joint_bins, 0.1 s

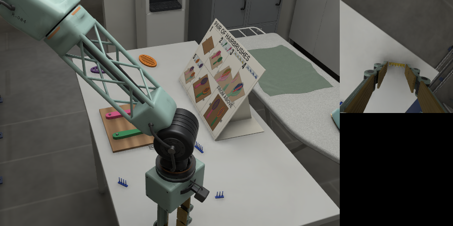R joints 30 51 85 0 44 32, 796 -449 912, 0 0 -100, -88 -47 0, 54. Torso joints 153. Base. Camera 577 -1039 1779, 26 76 -60, 95 -32 1

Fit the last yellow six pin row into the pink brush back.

128 128 127 128 129 128 21 128 128 128 128
